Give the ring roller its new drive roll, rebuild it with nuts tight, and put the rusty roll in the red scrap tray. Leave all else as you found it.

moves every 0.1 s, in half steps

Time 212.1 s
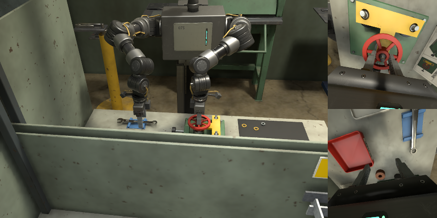C537 R464718517500600500513500599072e439627571 L533723521500600500487500401036e580632558

L503500503500500500516
hold
hold
hold
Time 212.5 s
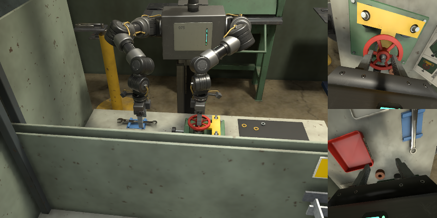C537 R464718518500600500513500599072e439627571 L533723522500600500487500401052e580632558

L498496499
L498490499
L499478502
L501462503
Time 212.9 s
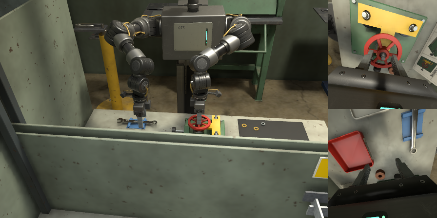C537 R464718517500600500513500599072e439627571 L533720522500600500487500401052e580631558

L514446504500500500489
L532436506
L564444510e567450507
L603468515e604460504
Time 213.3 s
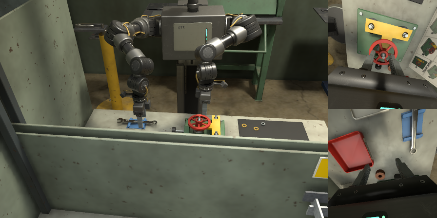C537 R464718517500600500513500599072e439627571 L541709523500600499487499401041e587622559

L630490519e626478503
L639500523e635486509
L636502526e629488520
L633504531
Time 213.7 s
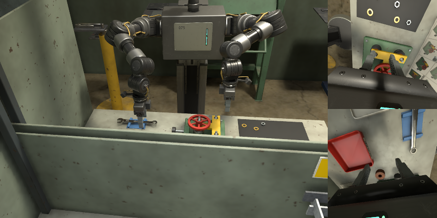C537 R464718517500600500513500599072e439627571 L570709528499600499487499401041e614618561

L631508532
L627518530
L620538527
L611564523e586536529
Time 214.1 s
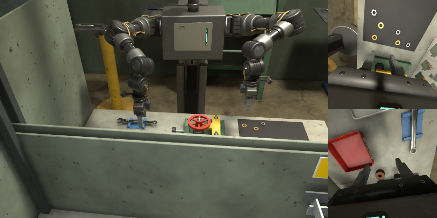C537 R464718518500600500513500599072e439627571 L595714534499600499487499401041e638621569

L593588519e566546520
L567604511e546564506
L543604507e532580497
L528600506e520580494
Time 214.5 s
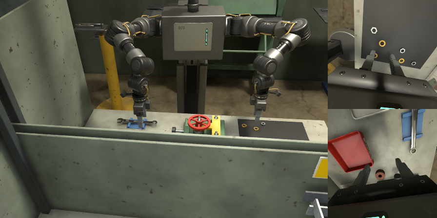C537 R464718517500600500513500599072e439627571 L608735536500600500487500401041e649634571

L516580503e510560493
L506558501
L500532500
hold
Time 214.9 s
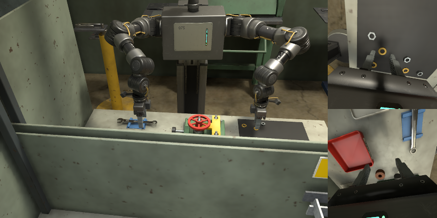C537 R464718517500600500513500599072e439627571 L609745537500600500487500401041e650643569

hold
hold
hold
L500500500
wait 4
L500500500
hold
hold
L503518499
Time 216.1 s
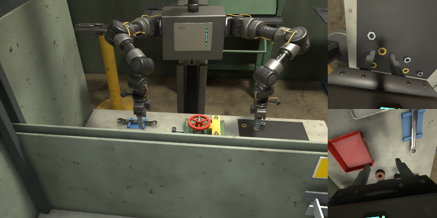C537 R464718517500600500513500599072e439627571 L609745536500600500487500401041e650643569

L507534499
L506530501
L502516501
L499508502
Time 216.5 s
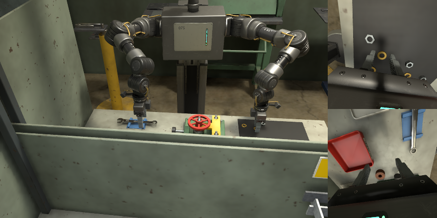C537 R464718517500600500513500599072e439627571 L610751536500600500487500401041e650647569

L499504502
hold
L502500501
L502500501500500500460
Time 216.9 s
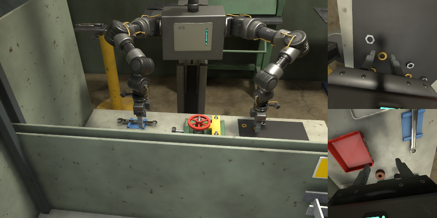C537 R464718517500600500513500599072e439627571 L610751537500600500487500401041e650647569

hold
hold
hold
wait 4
L500496500
